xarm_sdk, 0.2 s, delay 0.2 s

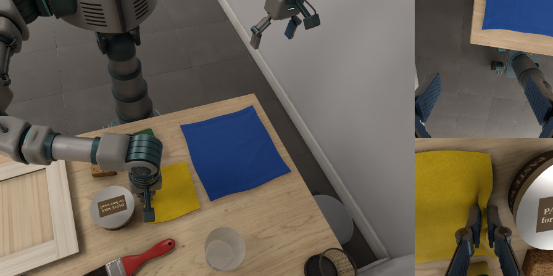R 524 -102 24, -2 -9 -100, -22 -97 9, 7. L 361 327 268, 0 0 -100, 0 -100 0, 96. Base. Camera 806 -123 741, -44 30 -85, 45 89 8
right.set_servo_cartesian([524.4, -102.0, 23.5, 174.8, 0.0, -12.8])
right.set_gripper_position(64)
left.set_servo_cartesian([361.2, 326.9, 268.4, 179.9, 0.1, 0.1])
left.set_gripper_position(850)
base.move(0.0, 0.0, 0.0)

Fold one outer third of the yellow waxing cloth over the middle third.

right.set_servo_cartesian([524.9, -102.8, 26.8, 172.7, 0.0, -12.5])
right.set_gripper_position(59)
left.set_servo_cartesian([361.4, 327.3, 268.1, 179.9, 0.1, 0.1])
